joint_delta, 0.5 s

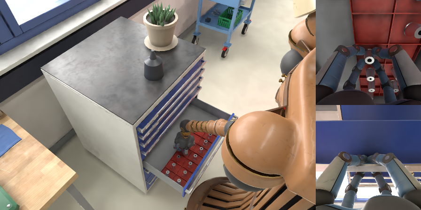R joints -47 -39 9 56 -137 -66 127, 296 -404 94, 99 -1 -14, 10 70 70, 6, tips 0 -15 176, 10 -3 174, 0 11 174, -11 1 174. L joints -79 49 116 52 -66 -48 53, 485 -152 33, 0 0 -100, -71 -71 0, 31, tips 0 25 179, 26 0 180, 0 -25 180, -26 0 179. Torso joints 409. Camera 129 574 1466, 40 -51 -77, -81 -59 -3

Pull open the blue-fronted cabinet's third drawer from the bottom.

R498498500501499500500494t500511494i488503492m500488492r512500493 L499500500501500500500476t500489495i485500493m500515493r515500493
